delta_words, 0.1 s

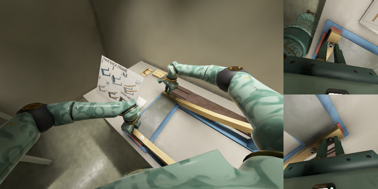R 202 544 503, 1 100 0, -46 1 89, 20. L -51 541 211, 0 100 0, 47 0 88, 19. Base. Head -14 49. Camera 611, 0 75 66, 100 0 0

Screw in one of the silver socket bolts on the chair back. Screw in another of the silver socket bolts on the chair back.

R down 1 near 1 ccw 1 close 1 L up 1 ccw 1 B500500500 E500500
